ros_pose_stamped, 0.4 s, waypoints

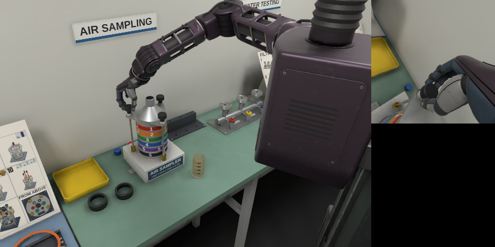R 591 -155 1026, -4 0 -100, 100 -3 -4, 20, tips 12 22 104, 21 54 106, 5 55 105, -8 34 51, -17 33 46. Base. Camera 47 478 1487, 39 -75 -54, -88 -47 1
pose: {position: {x: 0.5914, y: -0.1546, z: 1.0257}, orientation: {x: -0.716, y: -0.698, z: 0.014, w: 0.014}}
gripper: {position: 0.0199}
thumb: {thumb_x: 0.0120, thumb_y: 0.0217, thumb_z: 0.1043}
index: {index_x: 0.0207, index_y: 0.0539, index_z: 0.1056}
middle: {middle_x: 0.0046, middle_y: 0.0545, middle_z: 0.1048}
ring: {ring_x: -0.0079, ring_y: 0.0338, ring_z: 0.0514}
little: {little_x: -0.0170, little_y: 0.0327, little_z: 0.0464}
base: {forward: 0.0000, left: 0.0000, turn_left: 0.000}

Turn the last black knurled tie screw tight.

pose: {position: {x: 0.5919, y: -0.1555, z: 1.0260}, orientation: {x: -0.848, y: -0.530, z: 0.010, w: 0.016}}
gripper: {position: 0.0049}
thumb: {thumb_x: 0.0159, thumb_y: 0.0507, thumb_z: 0.0933}
index: {index_x: 0.0176, index_y: 0.0375, index_z: 0.0997}
middle: {middle_x: 0.0045, middle_y: 0.0413, middle_z: 0.0989}
ring: {ring_x: -0.0079, ring_y: 0.0337, ring_z: 0.0489}
little: {little_x: -0.0172, little_y: 0.0332, little_z: 0.0441}
